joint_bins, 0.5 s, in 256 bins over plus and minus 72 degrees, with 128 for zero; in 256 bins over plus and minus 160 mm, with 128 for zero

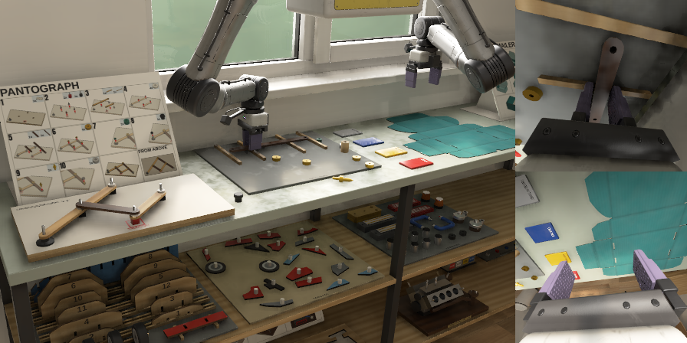R joints -36 17 35 132 34 -106 -12, 165 -447 189, 0 0 -100, 0 -100 0, 94. L joints 6 30 -57 107 21 -84 -33, 269 131 32, 0 -1 -100, 100 -1 0, 27. Torso joints 501. Base. Camera -1130 929 600, 80 -47 -38, -50 -87 2

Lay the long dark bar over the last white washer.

128 128 128 128 128 128 128 255 128 130 128 131 129 127 128 0 128 128 128 128
